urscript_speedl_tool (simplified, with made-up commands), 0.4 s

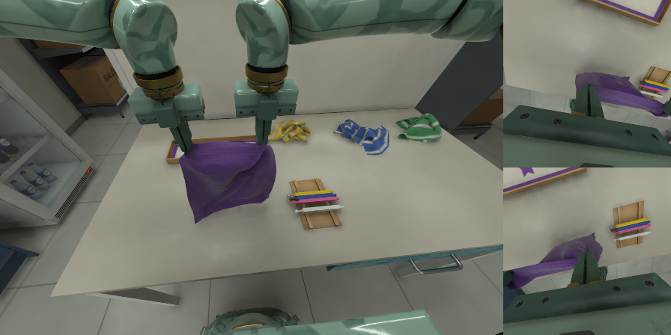R 24 249 306, 0 100 0, 100 0 10, 2. L -144 249 285, 0 100 1, 99 -1 13, 2. Base. Head -6 49. Camera 1308, 0 75 66, 100 0 0

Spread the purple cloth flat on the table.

right: speedl(in_tool([-0.063, -0.003, -0.112, 0.00, 0.00, 0.00]), a=5)
right: rq_move(255)
left: speedl(in_tool([-0.058, -0.004, -0.113, -0.01, 0.00, 0.05]), a=5)
left: rq_move(255)
set_base([0.000, 0.000, 0.000])
set_head([0.00, 0.00])
